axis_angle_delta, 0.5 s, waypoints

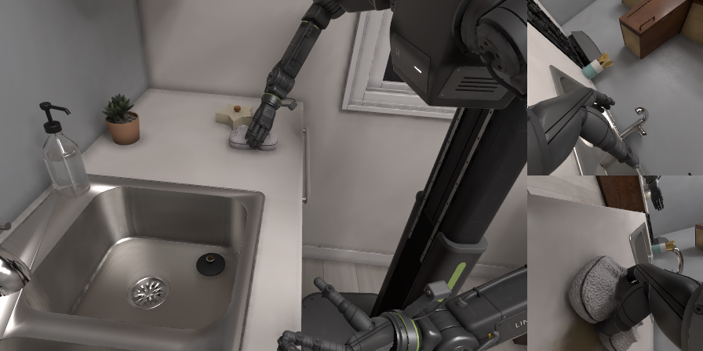R 410 -285 931, 47 -1 -88, 2 100 0, 63, tips 12 -1 104, 18 74 105, 4 75 105, -11 75 102, -23 67 91. L 346 410 1072, 84 -51 17, -52 -85 -3, 81, tips 13 10 103, 18 -89 104, 3 -89 105, -11 -90 102, -24 -88 86. Base. Camera 427 674 1472, -4 -82 -58, -100 2 5

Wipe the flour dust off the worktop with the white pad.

right position: -2.2 -6.5 -0.2; rotation: 0.17 0.73 0.66 0.4; gripper: 4.8; thumb: 0.0 0.9 0.1; index: 0.0 -0.6 0.0; middle: 0.0 -0.3 0.0; ring: 0.0 -0.1 0.0; little: 0.0 0.0 0.0
left position: 0.0 0.0 0.0
base: 0.0 0.0 0.0
